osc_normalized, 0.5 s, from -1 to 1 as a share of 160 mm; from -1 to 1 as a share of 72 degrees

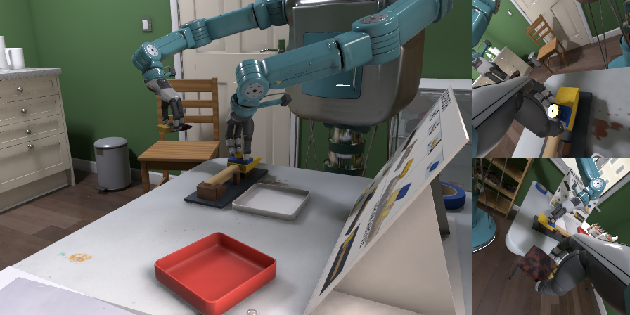R 504 -313 852, 0 0 -100, 17 98 0, 51, tips 15 13 125, 21 78 126, 4 78 125. L 494 -45 814, 0 1 -100, 41 91 1, 45, tips 15 -17 124, 22 -77 125, 4 -77 125. Base. Camera 1188 586 1098, -70 -65 -30, -68 73 -2

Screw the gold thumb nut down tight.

[0.000, 0.000, 0.000, 0.000, 0.000, 0.000, 0.26, 0.000, 0.000, 0.000, 0.000, 0.000, 0.000, 0.000, 0.000, 0.000, -0.007, 0.000, 0.001, 0.004, 0.001, 0.480, 0.08, 0.000, 0.000, 0.000, 0.000, 0.000, 0.000, 0.000, 0.000, 0.000, 0.000, 0.000, 0.000]
